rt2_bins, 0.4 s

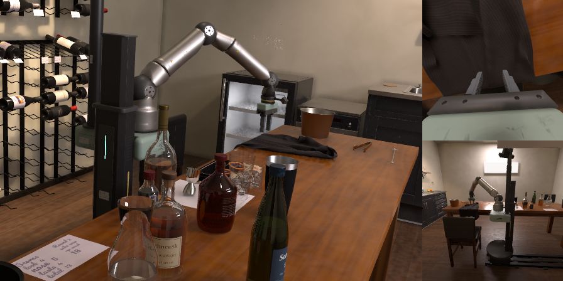R 512 -369 837, 1 -1 -100, -99 14 -1, 45. Base. Camera -1702 -1171 1331, 87 42 -24, 45 -89 8

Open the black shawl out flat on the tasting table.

0 136 149 91 131 130 122 152 128 128 128
